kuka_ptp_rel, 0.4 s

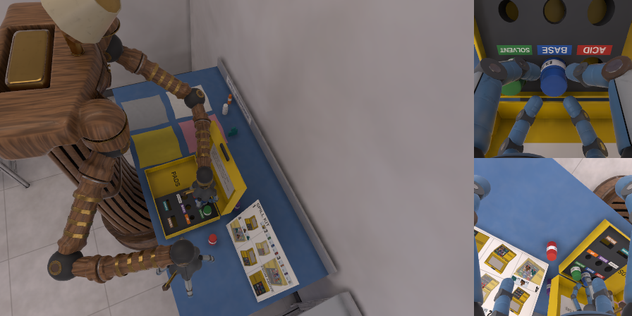R joints -53 -63 93 127 69 -108 -95, 268 -658 1140, 0 0 -100, 0 100 0, 195, tips 0 -110 179, 109 0 179, 0 109 179, -109 0 179. L joints -12 56 -91 84 56 -85 63, 414 -293 919, 0 0 -100, -82 58 0, 52, tips 0 36 179, 36 0 179, 0 -35 179, -36 0 179. Torso joints 534. Base. Camera 289 -859 2392, 21 46 -86, 97 -24 11

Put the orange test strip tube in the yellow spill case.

R: PTP_REL {A1 0.01, A2 -0.01, A3 0.04, A4 0.05, A5 0.04, A6 -0.03, A7 0.03}
L: PTP_REL {A1 2.90, A2 1.74, A3 0.56, A4 10.33, A5 1.54, A6 -6.12, A7 5.39}
L: GRIP(52.5)
